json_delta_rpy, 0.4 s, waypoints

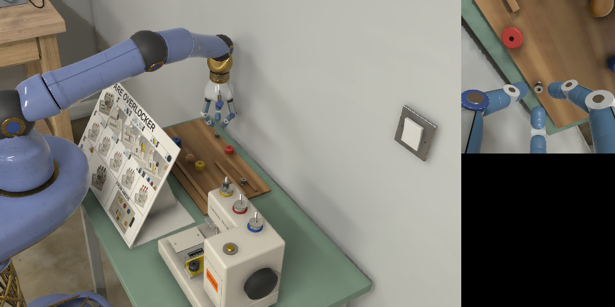R 681 -8 91, 0 0 -100, -31 95 0, 26, tips 0 -21 147, 19 10 146, -18 11 146. Base. Camera -288 -1024 1037, 57 56 -61, 72 -69 4

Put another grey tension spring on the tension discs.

{"arm": {"position": {"x": 17.8, "y": 21.5, "z": -43.7}, "rotation": {"roll": 0.0, "pitch": -0.5, "yaw": 0.5}, "thumb": {"thumb_x": 0.0, "thumb_y": 0.3, "thumb_z": 0.0}, "index": {"index_x": 0.1, "index_y": 0.0, "index_z": 0.0}, "middle": {"middle_x": 0.1, "middle_y": 0.0, "middle_z": 0.0}}}
